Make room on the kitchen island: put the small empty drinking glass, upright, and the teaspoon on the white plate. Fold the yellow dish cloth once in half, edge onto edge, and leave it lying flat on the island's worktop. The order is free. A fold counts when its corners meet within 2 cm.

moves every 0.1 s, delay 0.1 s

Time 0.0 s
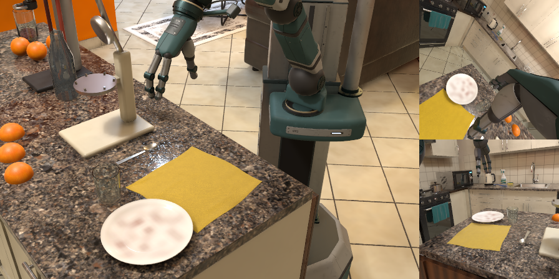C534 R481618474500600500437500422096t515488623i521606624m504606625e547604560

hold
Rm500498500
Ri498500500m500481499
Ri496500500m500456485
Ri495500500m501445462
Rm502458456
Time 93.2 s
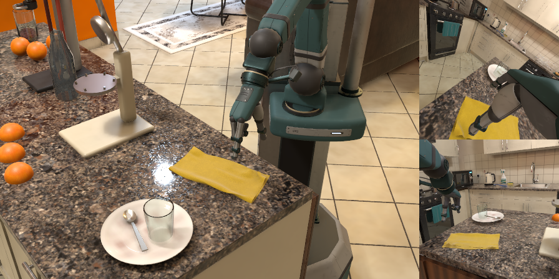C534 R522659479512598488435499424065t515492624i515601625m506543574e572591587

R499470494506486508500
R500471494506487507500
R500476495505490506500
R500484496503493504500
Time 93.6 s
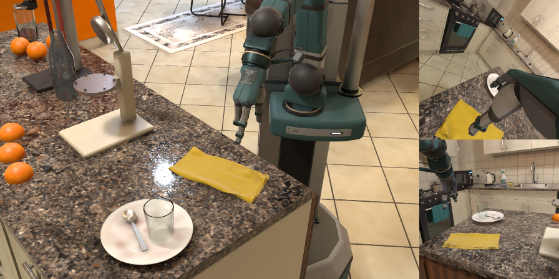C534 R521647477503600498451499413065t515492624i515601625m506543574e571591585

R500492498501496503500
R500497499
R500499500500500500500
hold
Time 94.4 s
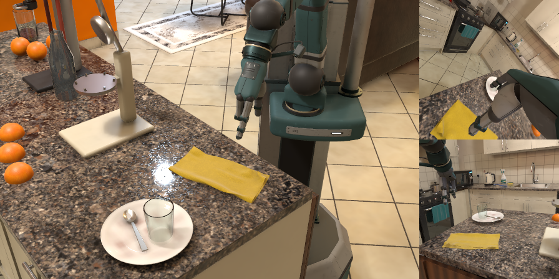C534 R521644477500600500455500411065t515492624i515601625m506543574e570591583

hold
hold
hold
hold
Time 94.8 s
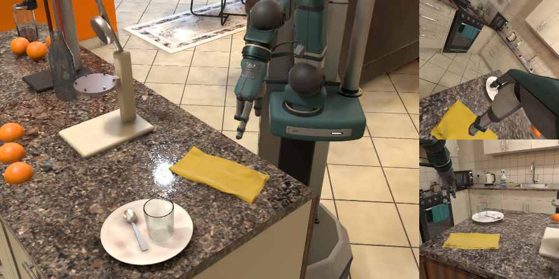C534 R521644477500600500455500411065t515492624i515601625m506543574e570591583

done
